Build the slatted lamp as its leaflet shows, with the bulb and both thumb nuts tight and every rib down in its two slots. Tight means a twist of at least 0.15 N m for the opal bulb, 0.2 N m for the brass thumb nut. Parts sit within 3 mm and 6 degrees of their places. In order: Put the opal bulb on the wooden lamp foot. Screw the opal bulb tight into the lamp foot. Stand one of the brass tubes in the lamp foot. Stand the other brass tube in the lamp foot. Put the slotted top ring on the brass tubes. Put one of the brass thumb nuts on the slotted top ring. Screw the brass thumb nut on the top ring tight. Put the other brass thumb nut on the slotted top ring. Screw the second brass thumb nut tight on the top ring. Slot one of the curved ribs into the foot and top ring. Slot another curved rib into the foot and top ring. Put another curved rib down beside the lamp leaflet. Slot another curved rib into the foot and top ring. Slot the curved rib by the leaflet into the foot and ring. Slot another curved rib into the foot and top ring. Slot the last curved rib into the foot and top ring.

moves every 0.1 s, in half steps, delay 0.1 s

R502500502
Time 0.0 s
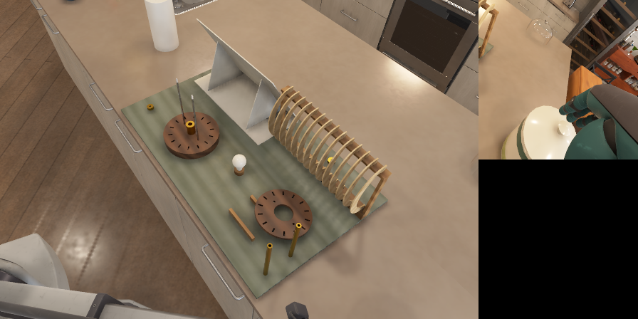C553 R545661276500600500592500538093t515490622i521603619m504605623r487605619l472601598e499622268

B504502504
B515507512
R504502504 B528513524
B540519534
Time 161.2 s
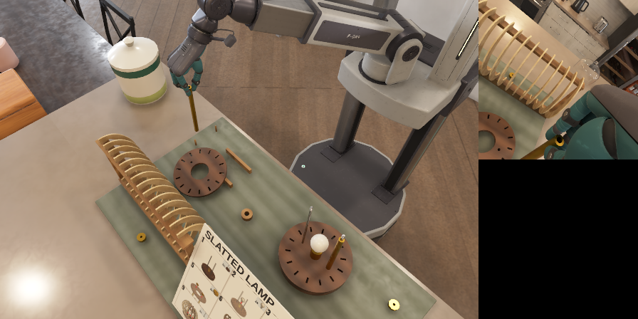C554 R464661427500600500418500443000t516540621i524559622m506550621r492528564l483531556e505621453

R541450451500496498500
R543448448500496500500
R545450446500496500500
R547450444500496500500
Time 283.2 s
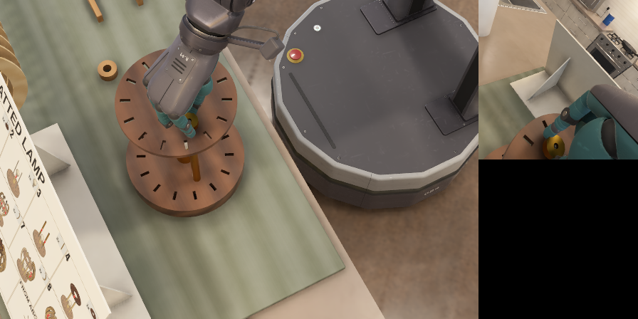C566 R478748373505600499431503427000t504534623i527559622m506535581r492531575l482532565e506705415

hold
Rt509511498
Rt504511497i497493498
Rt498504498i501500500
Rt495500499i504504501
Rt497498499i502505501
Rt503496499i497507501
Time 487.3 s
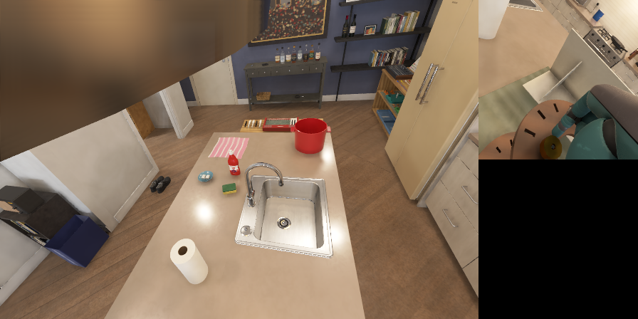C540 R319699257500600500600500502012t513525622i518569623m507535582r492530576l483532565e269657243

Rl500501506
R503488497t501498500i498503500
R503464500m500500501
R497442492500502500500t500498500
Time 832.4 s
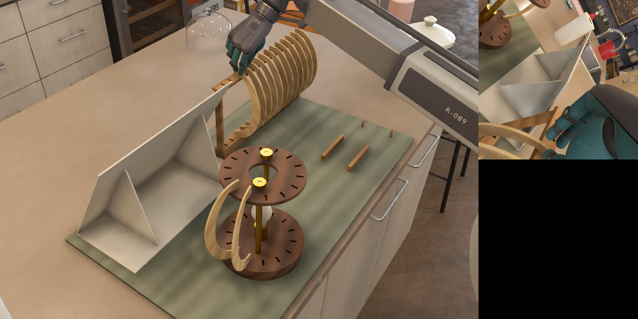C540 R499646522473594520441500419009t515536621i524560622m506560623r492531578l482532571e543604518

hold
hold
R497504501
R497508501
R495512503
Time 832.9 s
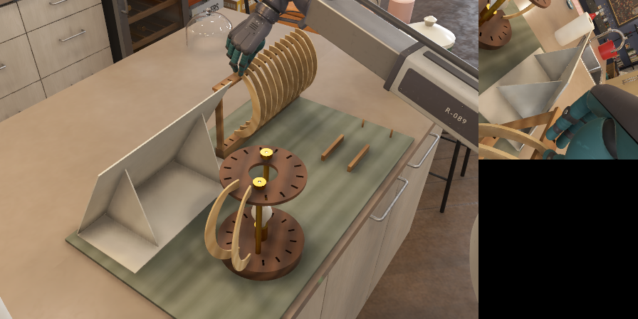C540 R499647522473594520441500419009t515536621i524560622m506560623r492531578l482532571e543605518

R495512503
R495512503
R495510503
hold
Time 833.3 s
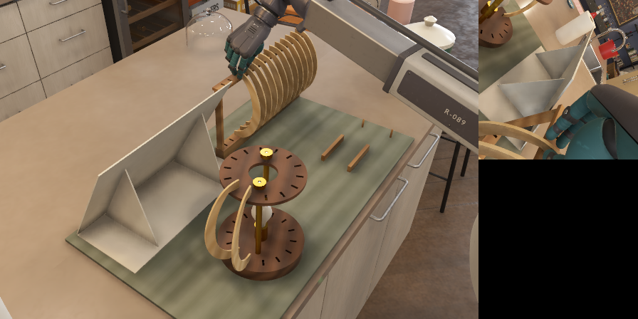C540 R498650522473594520441500419009t515536621i524560622m506560623r492531578l482532571e542607519

R497504501
hold
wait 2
Rt500503500i500501500m500497500
R501500503t500504500i500499500m500496500
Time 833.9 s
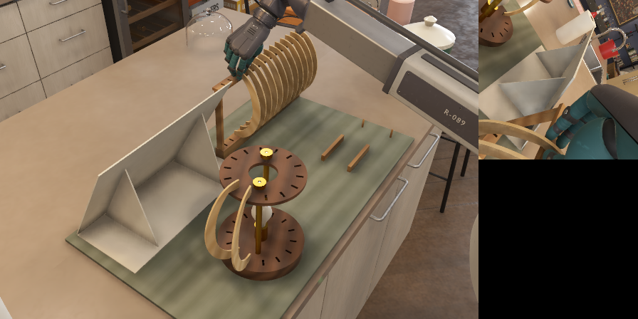C540 R498650522473594520441500419009t515536621i524560622m506560623r492531578l482532571e542607519

Rm500496500
Rt500504500i500499500m500496500
R498500499i500499500m500495500
Rt500499500i500498499m500501500
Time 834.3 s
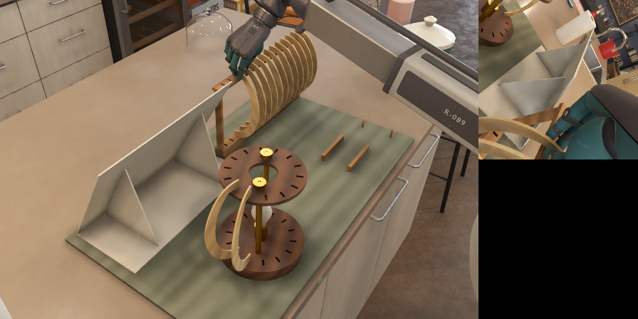C540 R498650522473594520441500419003t515539622i524559622m506555623r492531578l482532571e542607519

Rm500501500
Ri500499500
Ri500502501
hold
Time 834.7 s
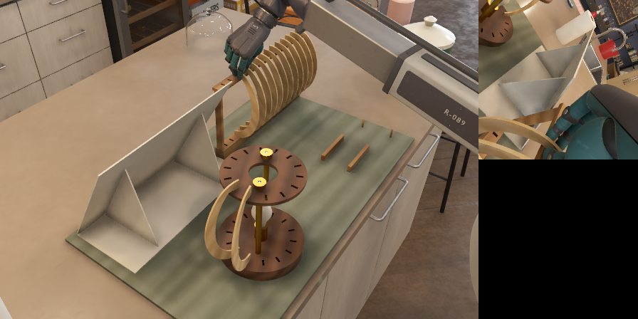C540 R498650522473594520441500419004t515538622i524558622m506556623r492531578l482532571e542607519

Ri500499500
Ri500496499
hold
Ri500496499
Ri500497499
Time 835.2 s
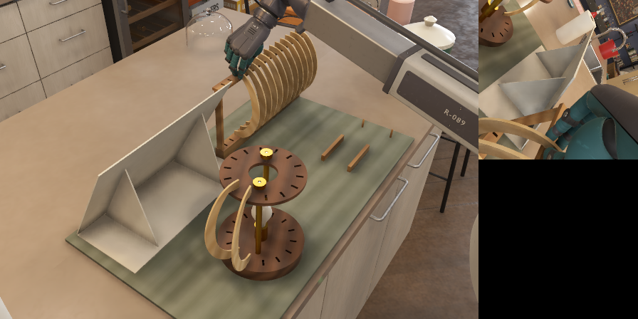C540 R498650522473594520441500419003t515538622i524556621m506556623r492531578l482532571e542607519

Ri500497499
Rt500504499i499500500m500497499r500500499l500500499
Rt501509497i499499500m500495498r500499497l501500498
Rt501513495i499496499m499493497r500499496l502499496
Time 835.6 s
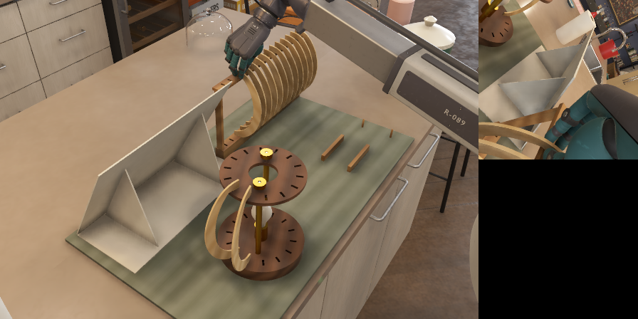C540 R498650522473594520441500419002t515538622i524555621m507555623r492531578l482532570e542607519

Rr500499496
Ri499494498r500499496l502499496
Rr500499496l501499496
Rr500499496l501499496
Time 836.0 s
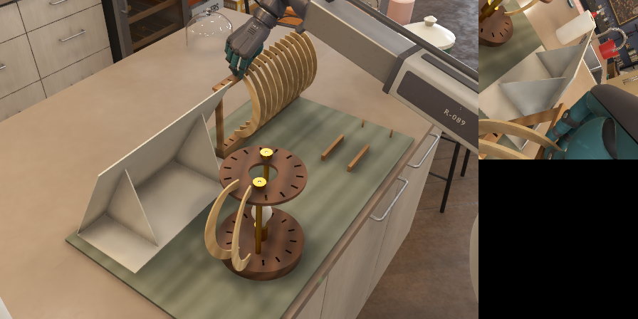C540 R498650522473594520441500419000t515540621i524554621m506555623r492530572l484530564e542607519

Rr500499496l501499496
R499496502r500499496l501500497
R499494502
R500492500r500499496l500500498
R500490500
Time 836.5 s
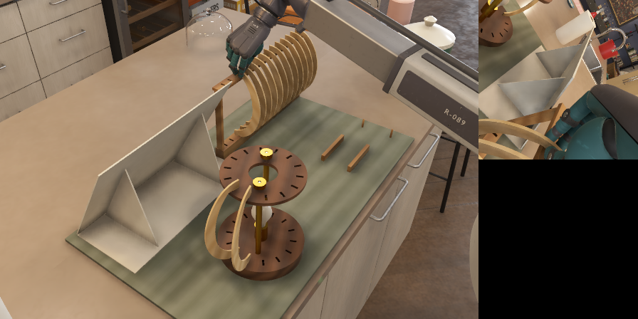C540 R498649522473594520441500419000t515540621i524554621m506555623r492529569l484530560e542606519

R498490499r500500496l500501498
R498490499
R500492500
Rr500500497l500501499
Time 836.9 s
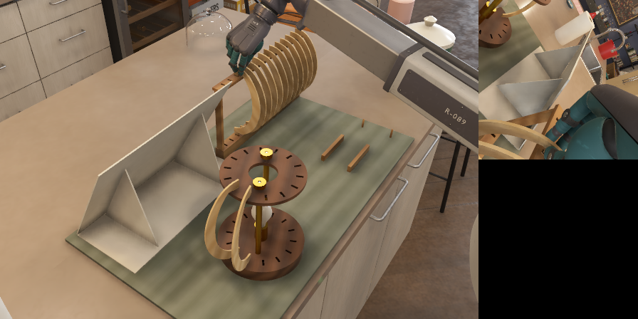C540 R498647522473594520441500419000t515540621i524554621m506555623r492529566l483530558e542604519

hold
hold
R499492502
R499482502
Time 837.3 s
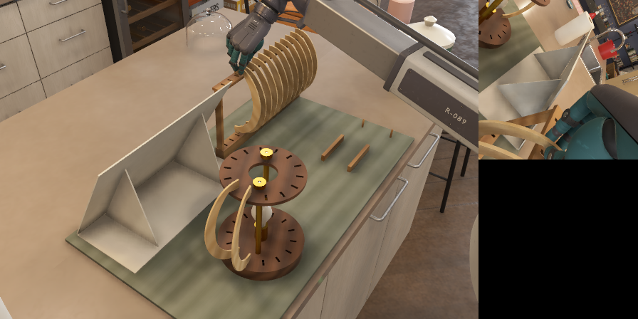C540 R498647522473594520441500419000t515540621i524554621m506555623r492528564l483531556e542604519

R499474502
R497470501
R497474501
R498480499
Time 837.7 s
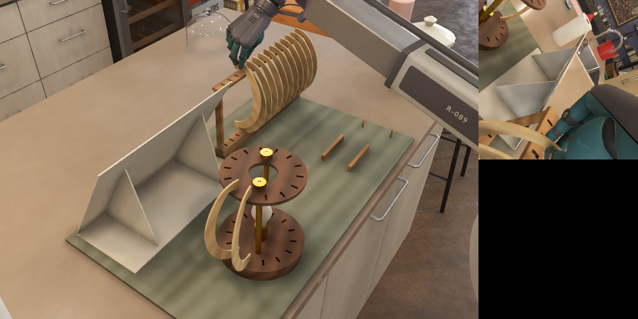C540 R498641523473594520441500419000t515540621i524554621m506555623r492528564l483531556e542599520

R500488500
hold
hold
hold
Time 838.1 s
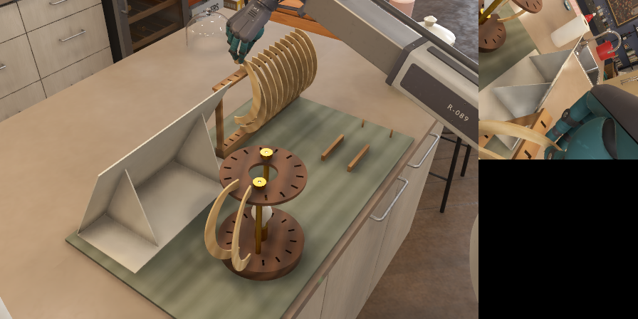C540 R498639523473594520441500419000t515540621i524554621m506555623r492528564l483531556e542598520

hold
R504500495
R512498489
R526494479
R537490472500502500500
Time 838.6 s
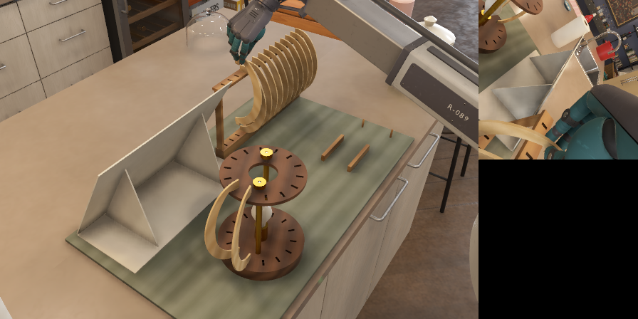C540 R500639521473594520441500419000t515540621i524554621m506555623r492528564l483531556e545597517

R542492463502506501500
R542494457503512503500
R531496451504520506500
R515500448506528506500
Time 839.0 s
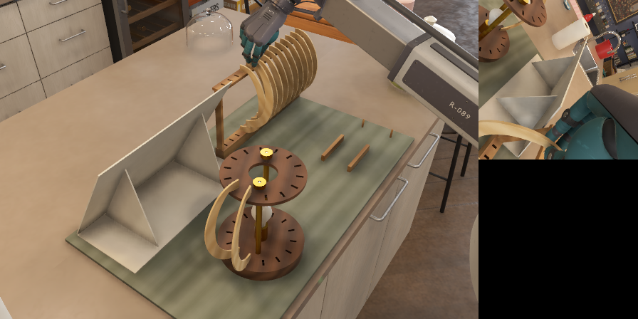C540 R508637513472593524436500423000t515540621i524554621m506555623r492528564l483531556e555597505

R502502448505532504500
R497500453502534501500
R491500457498534499500
R486500458498534499500
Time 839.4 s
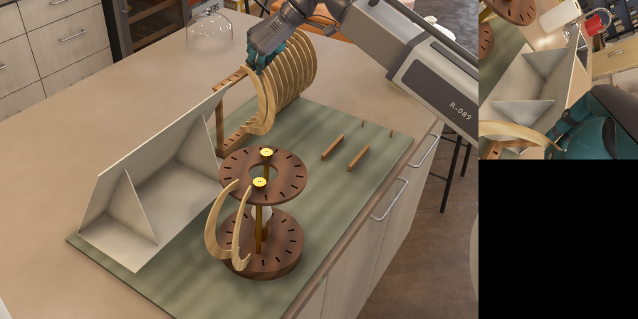C540 R509637503477592532420501441000t515540621i524554621m506555623r492528564l483531556e558598488

R485500457496534499500t500510496i499494498
R483498456496534499500
R482498458496534499500
R480500460494534498500
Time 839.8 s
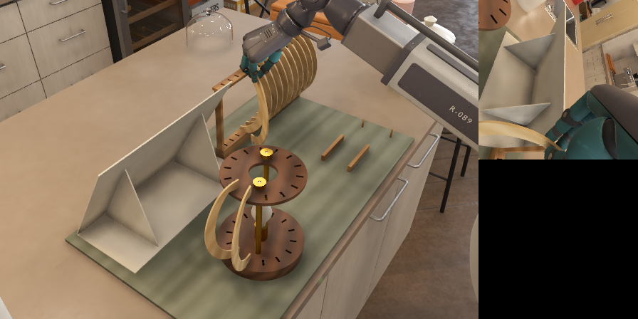C540 R506637492488593534406500465000t515540621i524554621m506555623r492528564l483531556e556598475

R480502460494532498500
R478502459494532500500
R478500457494532500500
R476500456494532498500
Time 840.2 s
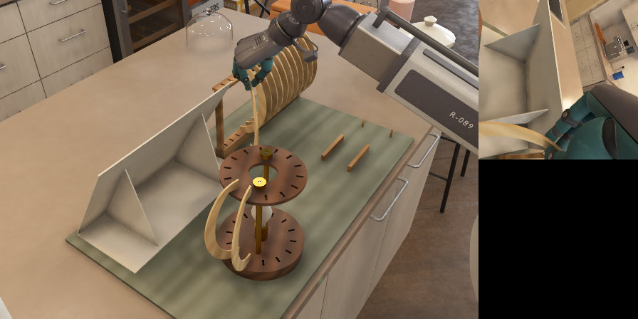C540 R502637485495595532401500486000t515540621i524554621m506555623r492528564l483531556e551598463

R477500455494530498500
R479500455494530498500
R479500455494530498500
R476500452496532499500
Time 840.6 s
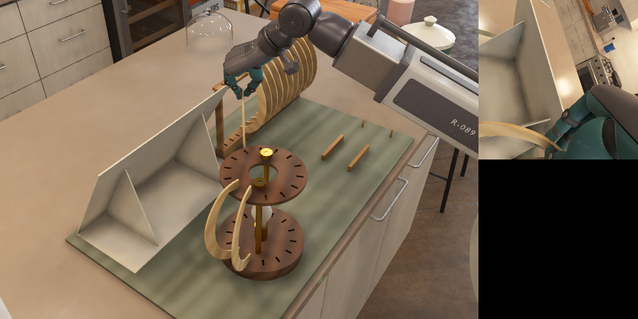C540 R498637475504596529400501508000t515540621i524554621m506555623r492528564l483531556e545597451

R474500451496532499500
R474500450496532499500
R475500448496532499500
R474500445497534497500
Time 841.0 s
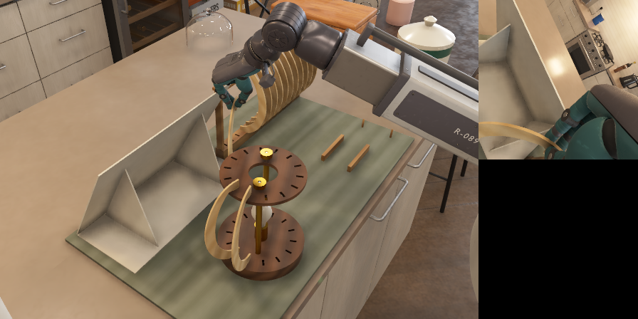C540 R493637464511596524405503531000t515540621i524554621m506555623r492528564l483531556e537596439

R474500445497534497500
R475500448499534497500
R479498449499534496500
R482496446499536496500
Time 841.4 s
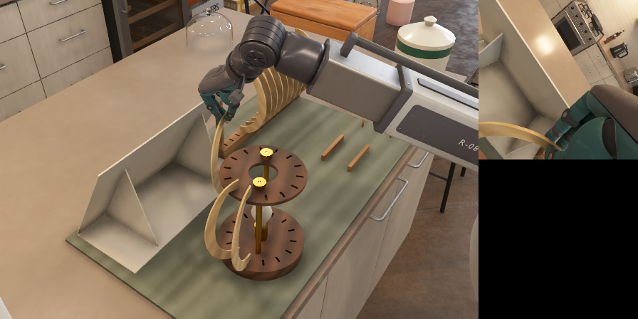C540 R489637452518596519416505554000t514540621i524554621m506555623r492528564l483531556e527595426

R484498446501534498500
R485500449503534499500
R486502451503534497500
R488502454503534497500
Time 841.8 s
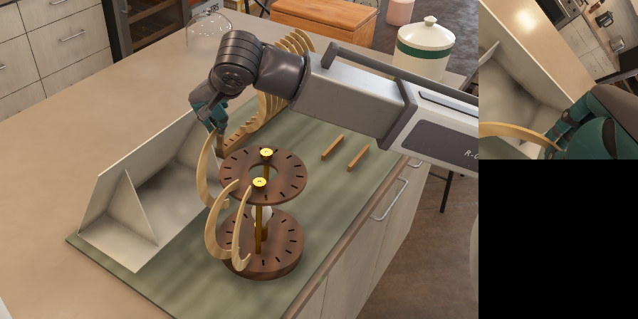C540 R485637440524596515433505574000t514540621i524554621m506555623r492528564l483531556e517595413

R490506455505534497500
R490508453504534499500
R494512454504534499500
R497518457506534500500
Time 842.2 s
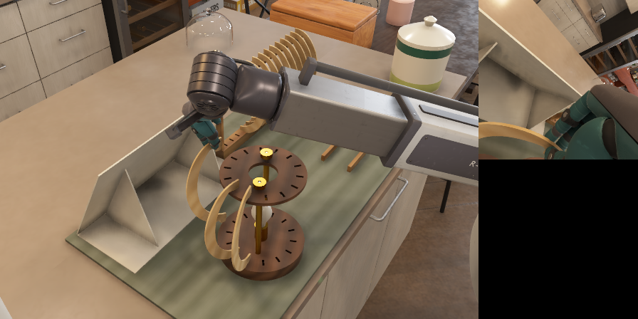C540 R484638430527595512453503588000t514540621i524554621m506555623r492528564l483531556e509597401

R501528465507530498500t502510497i498493498
R505532472505524497500
R513530487503514499500
R519522500500506500500
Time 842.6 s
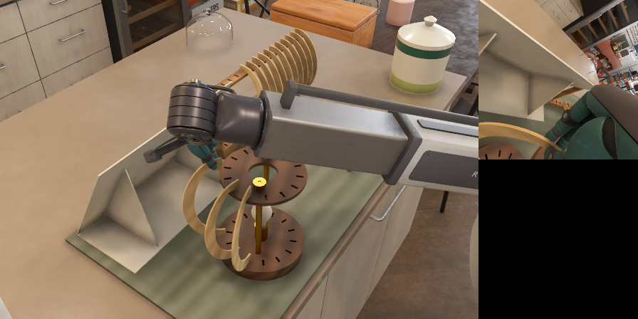C540 R484644422531595511472498596000t515539622i523553621m506554623r492528564l483531556e505603394

R516514508
R512508508t502512495i499496498
hold
hold
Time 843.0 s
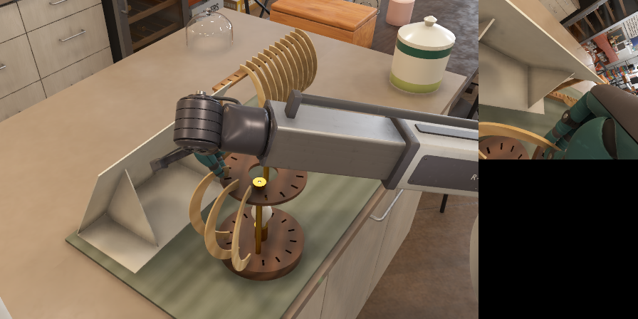C540 R488647423530595510473498596000t514539622i523553621m506554623r492528564l483531556e507605395

hold
hold
hold
R501500504
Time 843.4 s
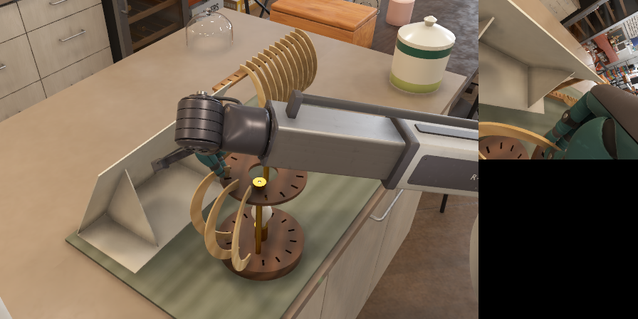C540 R488647423531595510473499596000t515539622i523553621m506554623r492528564l483531556e507605395

hold
hold
R499500504
hold
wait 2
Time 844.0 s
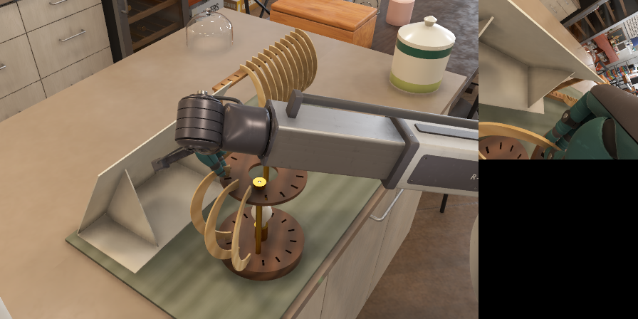C540 R488647423531595510473499596000t515539622i523553621m506554623r492528564l483531556e507605395

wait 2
R501500504498504499500
R503502505496508499500
R503502505496512501500
R503502503496510501500
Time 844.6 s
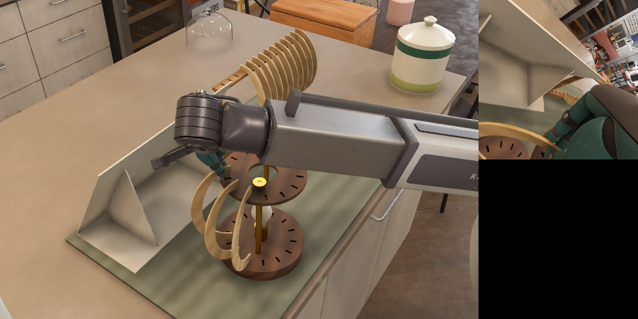C540 R488647423531595507478501597000t515539622i523553621m506554623r492528564l483531556e506605397

R501500503496506499500
hold
hold
hold
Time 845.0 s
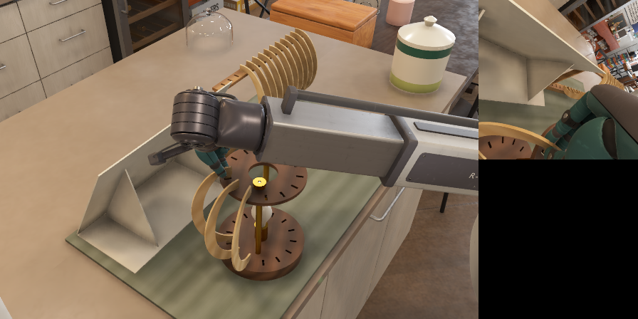C540 R488647423532595504480502598000t515539622i523553621m506554623r492528564l483531556e505604397

hold
hold
R499502504
R499506504
R501506503
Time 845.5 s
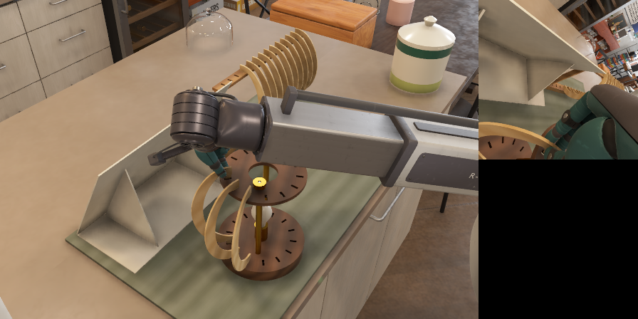C540 R488648423532595504480502598000t515539622i523553621m506554623r492528564l483531556e505605397

R501504503
R501504503
R499504504
R499504504
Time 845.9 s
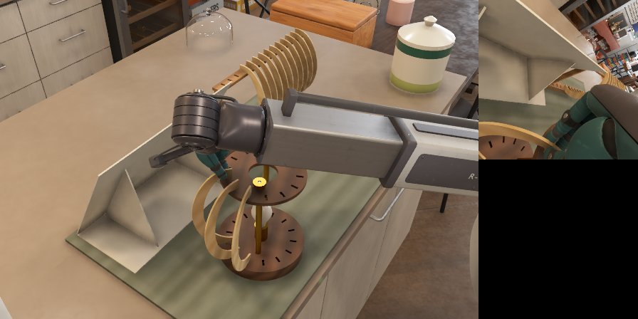C540 R489649423532595504480502598000t515539622i523553621m506554623r492528564l483531556e506606397

R499504502
R501504503
R499504504
R499504504
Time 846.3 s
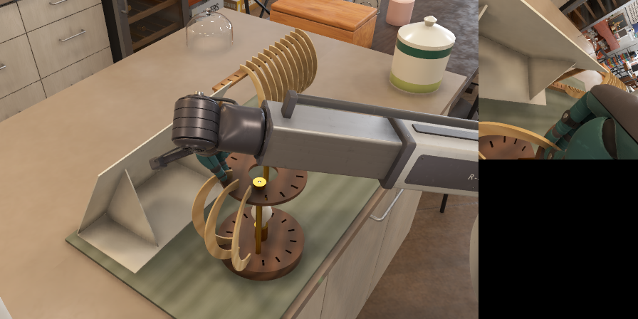C540 R488650423532595504480502598000t515539622i523553621m506554623r492528564l483531556e506606398

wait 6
Rt501506498i499498499m500497499
Rt499500500i500499500m500499500r500500499
Rt500499500i500501500m500501500r500500499
Rr500500501
Rt500500499i500501501m500502500r500500501
Rt500499500i500502501r499500500
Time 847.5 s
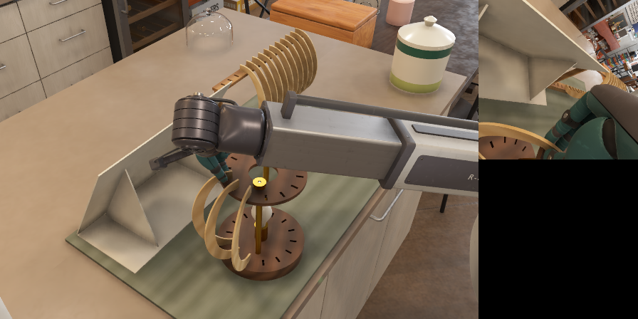C540 R489650423532595504480502598003t514537622i523555621m506556623r492528564l483531557e506607398

Rt500495500i500506502m500505500r500500501
Rt501495500i500507502m500505500r500500503l499501504
Rt501497500r500502509l499500506
Rm500502500l500500510
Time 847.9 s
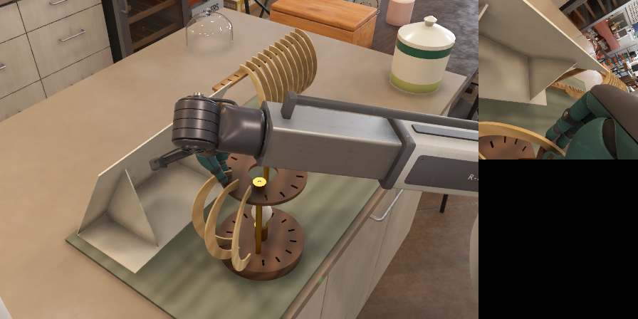C540 R489650423532595504480502598013t515533622i523561623m506561623r492529568l482532560e506607398

Rr499502509l500501507
Rl500501506
Rl500500504
Rr500501502l500500504
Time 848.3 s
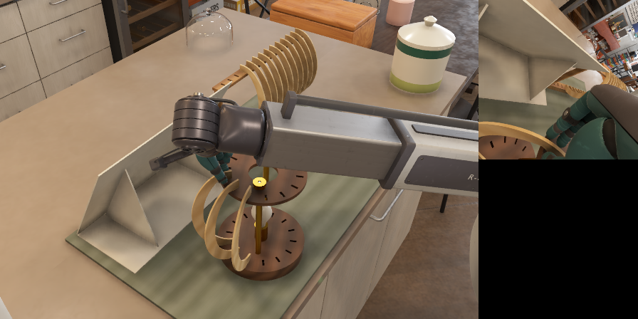C540 R489650423532595504480502598014t515533622i523562623m506562623r491531578l482532569e506607398

Rl500500502
Rl500501502
hold
R499494502
R497484503
R495472503499500502500
R495464503499500504500
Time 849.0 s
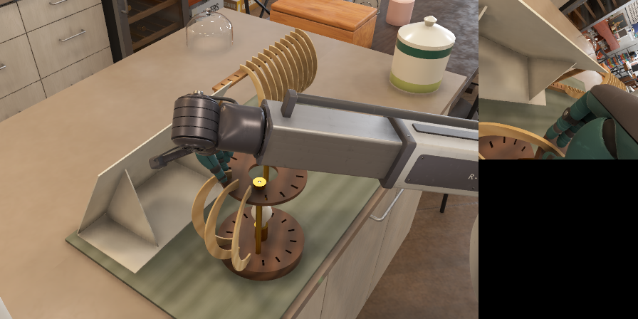C540 R488647423531595504480502598014t515533622i523562623m506562623r491532578l482532570e505604398

R497460503500500506500
R502456507500500506500
R506462513498500508500
R508472520498502508500
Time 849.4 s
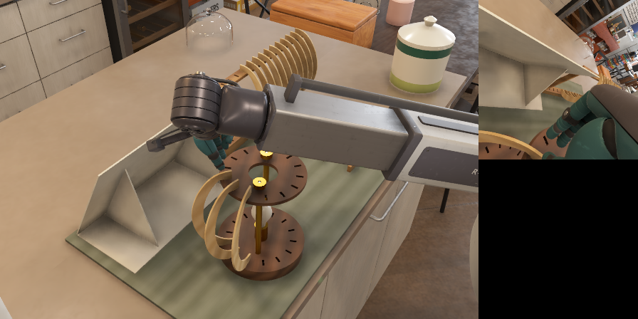C540 R488639424527596504480502598014t515533622i523562623m506562623r491532578l482532570e507596399

R508484520
R504494512499500502500
R501498504
hold
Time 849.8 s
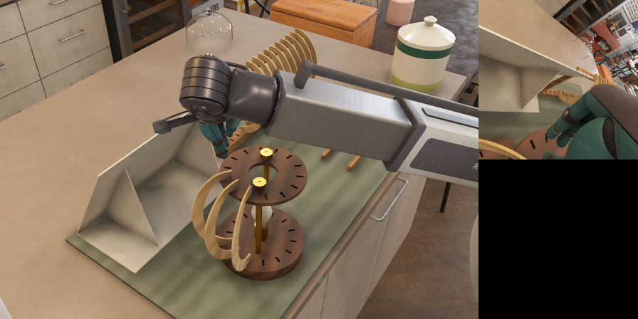C540 R489636426524597503481502598014t515533622i523562623m506562623r491532578l482532570e510594401

hold
B499497500
B497488500
B493475500
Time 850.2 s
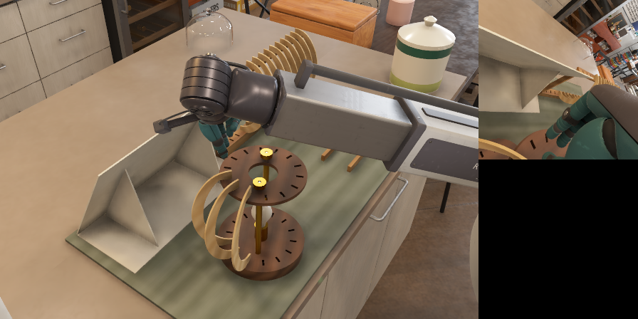C540 R489636426524597503481502598014t515533622i523562623m506562623r491532578l482532570e511594402

B490462500
B488453499
B486446499
B485444500
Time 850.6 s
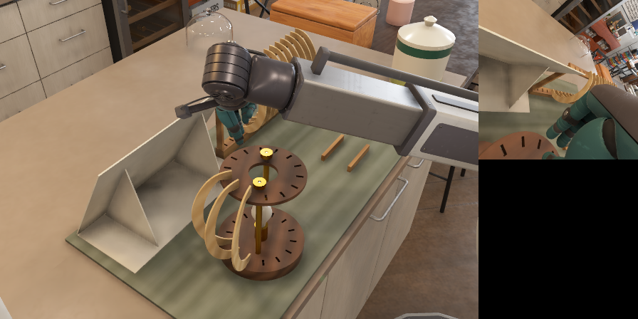C540 R500636442524597503481502598014t515533622i523562623m506562623r491532578l482532570e522594418

B485444500
B486448499
B488456499
B491468500
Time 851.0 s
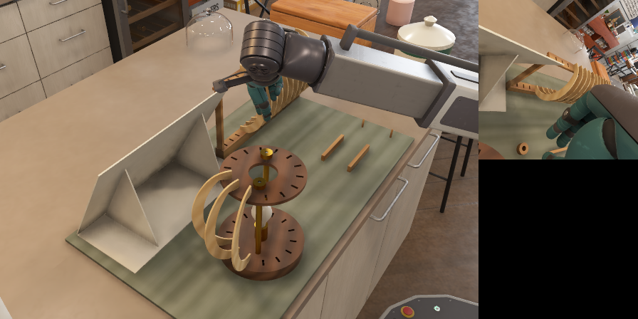C540 R514636460524597503481502598014t515533622i523562623m506562623r491532578l482532570e535594436

B495480500
hold
hold
hold
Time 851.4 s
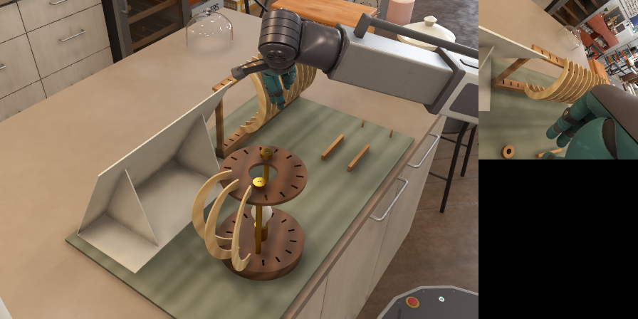C540 R518636466524597503481502598014t515533622i523562623m506562623r491532578l482532570e538594440

hold
hold
hold
hold
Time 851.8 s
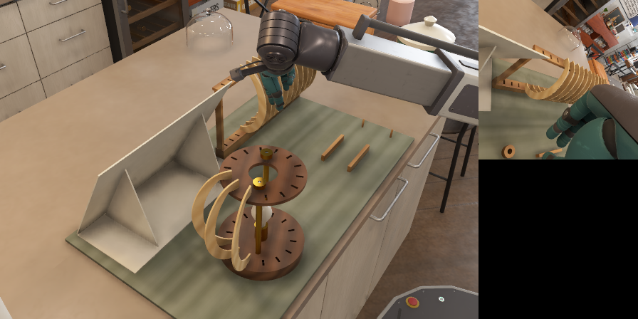C540 R518636466524597503481502598014t515533622i523562623m506562623r491532578l482532570e538594440

R501500511500502500500
R505500525499504502500
R508500545499508502500
R511498563501510503500
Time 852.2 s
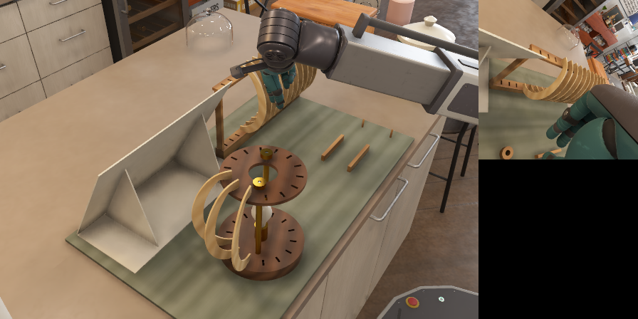C540 R519636470523597502484502599014t515533622i523562623m506562623r491532578l482532570e539594444

R512496580501514504500
R513494588501516504500
R516496594501516504500
R516498592503516503500
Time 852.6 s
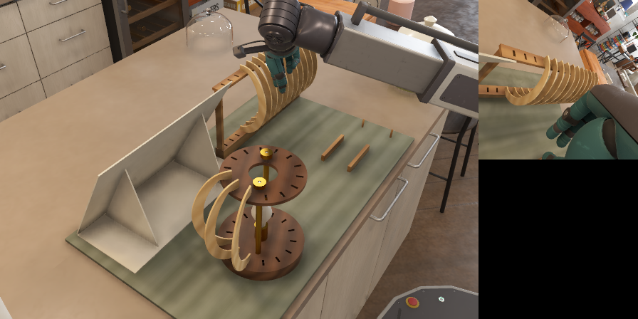C540 R522635487521598500494501600014t515533622i523562623m506562623r491532578l482532570e540594459

R516498592503516503500
R515496589503516503500t500502500i500498500m500498500
R516496587503516503500t500504499m500498499r500499499
R516496587503518503500t501508497i500495499m500496498r500499496l501499498
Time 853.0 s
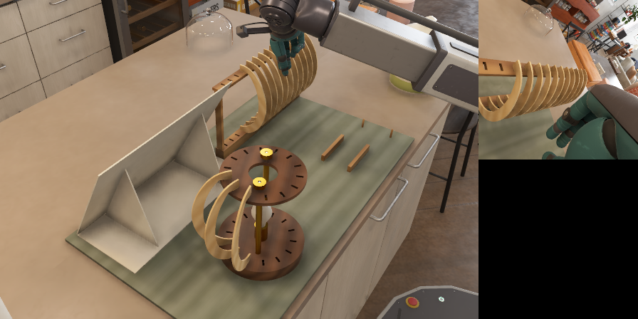C540 R525635506518598499506500600011t515535622i523561623m506560623r491532578l482532570e541593474

R515498589501518503500t500501500i500499500m500499500r500500499l500500501
R514500591501516503500t500503499i500498499m500498499r500500499l500500499
R514500591502516501500t499497502i500501500m500501501r500500501l500501502
R516498592504516501500
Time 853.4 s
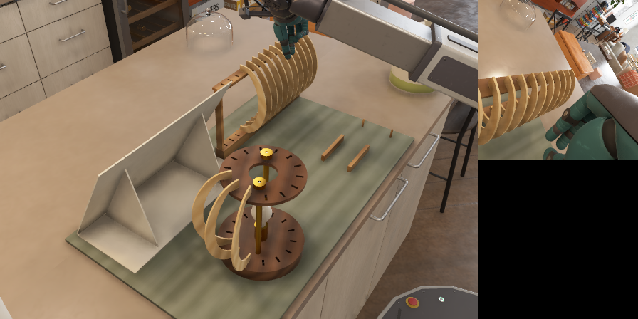C540 R529635526516599497520499598007t515537621i523559622m506559622r491531578l482532570e541593491

R516496592504516501500
R518498594502516501500t500499500
R516500592502516501500
R516502592502516501500
